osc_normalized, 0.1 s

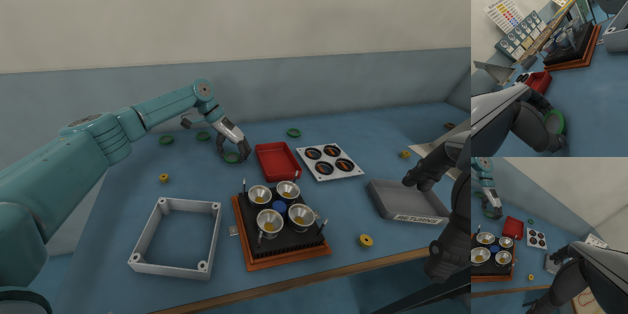R 399 -93 250, 0 0 -100, 100 0 0, 96, tips 15 -12 123, 21 106 124, 4 106 125. L 622 271 16, 0 0 -100, -11 99 0, 47, tips 15 -14 124, 21 -76 125, 4 -77 125. Base. Camera 200 39 439, 67 35 -66, 46 -89 0

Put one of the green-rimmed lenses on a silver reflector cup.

[0.000, 0.000, 0.000, 0.000, 0.000, 0.000, -1.00, 0.000, 0.000, 0.000, 0.000, 0.000, 0.000, 0.000, 0.000, 0.000, -0.022, -0.039, 0.087, 0.000, 0.000, 0.000, 0.34, -0.004, -0.015, -0.008, 0.001, 0.013, -0.002, 0.000, 0.016, -0.002, 0.000, 0.000, 0.000]
